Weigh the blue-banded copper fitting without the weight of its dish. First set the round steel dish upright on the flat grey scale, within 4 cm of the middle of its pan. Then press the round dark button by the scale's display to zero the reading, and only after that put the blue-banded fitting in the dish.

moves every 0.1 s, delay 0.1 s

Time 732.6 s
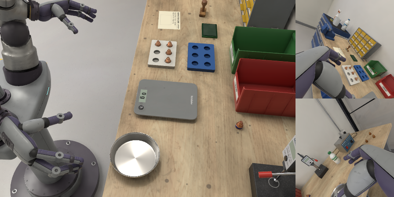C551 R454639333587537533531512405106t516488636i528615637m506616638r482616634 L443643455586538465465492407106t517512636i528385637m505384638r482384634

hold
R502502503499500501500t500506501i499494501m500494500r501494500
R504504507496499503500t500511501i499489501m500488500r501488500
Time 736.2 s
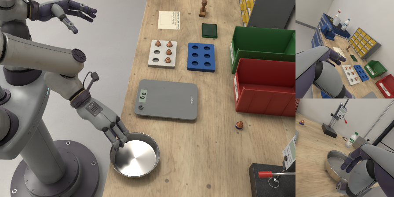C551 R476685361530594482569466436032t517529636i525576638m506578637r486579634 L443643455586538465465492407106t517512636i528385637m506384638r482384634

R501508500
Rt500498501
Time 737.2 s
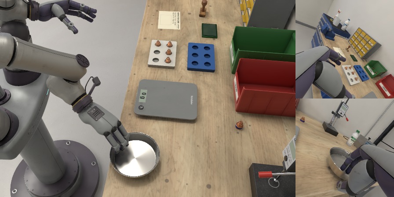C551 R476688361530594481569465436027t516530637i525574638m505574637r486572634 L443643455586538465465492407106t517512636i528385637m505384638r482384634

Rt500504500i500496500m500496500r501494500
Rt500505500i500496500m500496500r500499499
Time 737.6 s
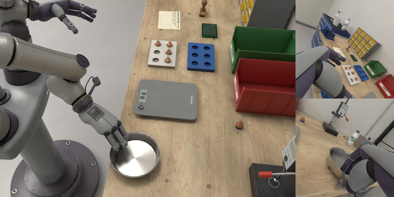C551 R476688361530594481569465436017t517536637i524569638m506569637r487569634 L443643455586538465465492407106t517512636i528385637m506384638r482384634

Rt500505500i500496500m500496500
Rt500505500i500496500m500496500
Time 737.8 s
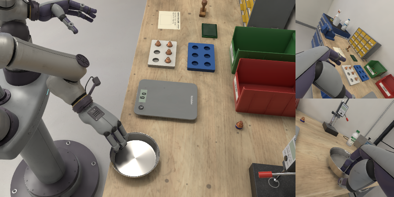C551 R476688361530594481569465436011t517539637i524567638m505566637r487569634 L443643455586538465465492407106t517512636i528385637m506384638r482384634

Rt500505500i500496500m500496500
Rt500505500i500496500m500496500
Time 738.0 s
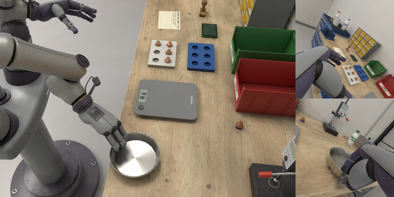C551 R476688361530594481569465436007t517541637i524565638m505564637r487570634 L443643455586538465465492407106t517512636i528385637m505384638r482384634

Rt500504500i500496500m500501500
Rt500503500i500496500m500501500
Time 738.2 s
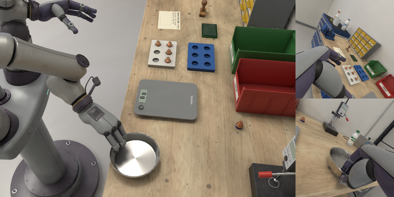C551 R476688361530594481569465436002t517544637i523562638m506563638r487569634 L443643455586538465465492407106t517512636i528385637m505384638r482384634

Rt500506498i500497499m500497499
Rt501516493i499492496m500494498r500497499
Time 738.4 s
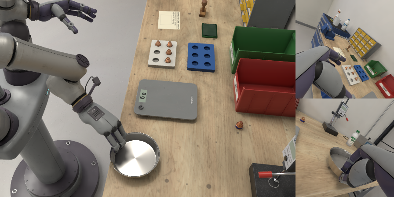C551 R476688361530594481569465436000t517546637i523561638m506563638r487569634 L443643455586538465465492407106t517512636i528385637m506384638r482384634

Rt503525488i499486493m500491496r500496499
Rt503525488i499485493r500496499
Ri499486494r500496499
R499497500497500497500
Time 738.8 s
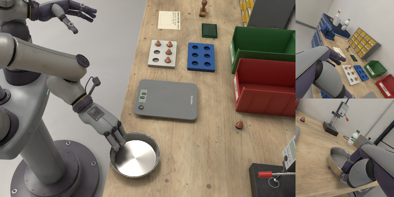C551 R476688361530594481569465436000t517547636i523560637m505562637r487569634 L443643455586538465465492407106t517512636i528385637m505384638r482384634

R498492501493500492500
R498489502490500488500r500496499
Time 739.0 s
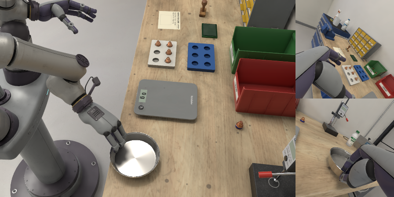C551 R476687361533592478568461438000t517548636i523561637m505562637r487568634 L443643455586538465465492407106t517512636i528385637m506384638r482384634

R499488501489501487500
R499485502488500487500
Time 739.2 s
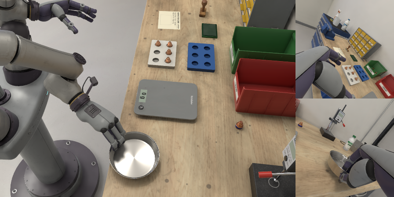C551 R476685361539588473565453440000t517548636i523561638m506562637r487568634 L443643455586538465465492407106t517512636i528385637m505384638r482384634

R500480505488497487500i499483493r500496499
R505479514492494490500
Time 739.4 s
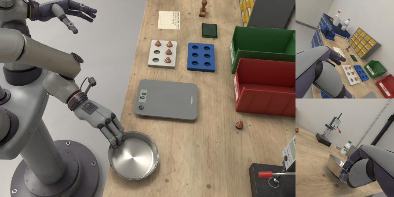C551 R476681361549580464559440447000t517548636i523563638m505562637r487567634 L443643455586538465465492407106t517512636i528385637m505384638r482384634

R513481525496491495500
R518487534499489498500
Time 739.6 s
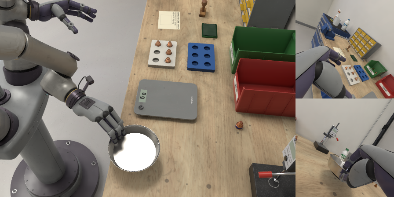C551 R477677363554575463558434451000t517548636i523563638m505562637r487566633 L443643455586538465465492407106t517512636i528385637m505384638r482384634

R521494540500487499500
R522499542500487500500
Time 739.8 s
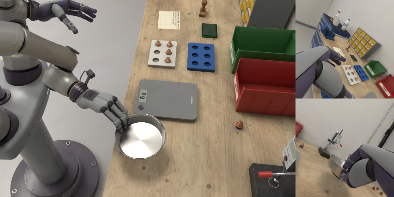C551 R483674373559574468562433458000t517548636i523563638m505562637r487566634 L443643455586538465465492407106t517512636i528385637m506384638r482384634

R523499542500487499500t502522490r500497499
R523500542500486499500
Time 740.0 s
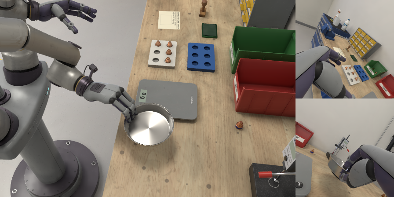C551 R488674382561575474566434464000t517548636i523563638m506562637r487566634 L443643455586538465465492407106t517512636i528385637m505384638r482384634

R523500543500486499500
R522500542500487499500
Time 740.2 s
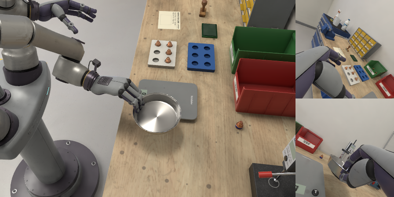C551 R494674391564574480569433471000t517548636i523563638m505561637r487566634 L443643455586538465465492407106t517512636i528385637m506384638r482384634

R522501542500487499500
R519507534500488500500
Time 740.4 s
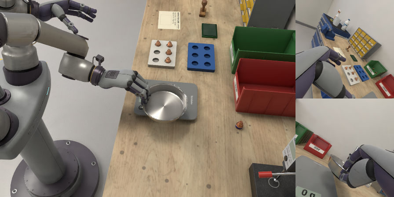C551 R499674401566574486571433478000t517548636i523563638m505561637r487566633 L443643455586538465465492407106t517512636i528385637m506384638r482384634

R513516524500490500500
R507519512501494499500
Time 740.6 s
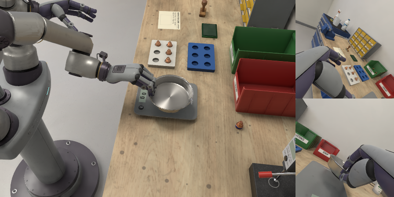C551 R503676408566575492573434484000t517548636i523563638m506561637r487566634 L443643455586538465465492407106t517512636i528385637m505384638r482384634

R502515504
R500510500
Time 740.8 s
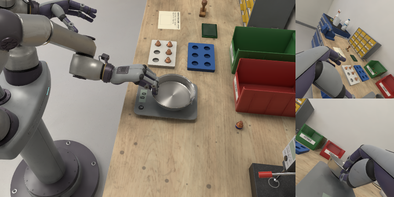C551 R504681410566575495574434486000t517548636i523563638m505561637r487566634 L443643455586538465465492407106t517512636i528385637m505384638r482384634

R500508500
R500506499499500499500t501522490i498481492r500497499
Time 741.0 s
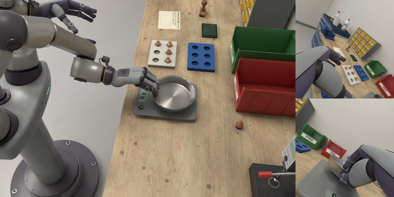C551 R504683410567574495573433486000t517548636i523563638m506561637r487566633 L443643455586538465465492407106t517512636i528385637m505384638r482384634

hold
hold
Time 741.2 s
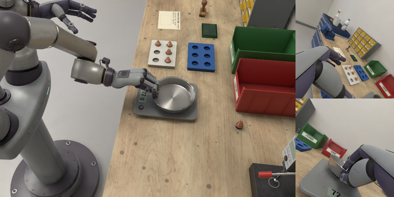C551 R504684410567574494573433487000t517548636i523562638m505561637r487566633 L443643455586538465465492407106t517512636i528385637m506384638r482384634

Rt501521491i499483493
Rt500510496i499492497m500497498r500499500
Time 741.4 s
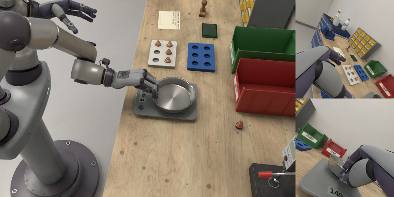C551 R504684410567574494573433487000t517548636i523562638m505561637r487566633 L443643455586538465465492407106t517512636i528385637m505384638r482384634

R500499500t500500499i500501500m500501500r500501500
Rt500499500
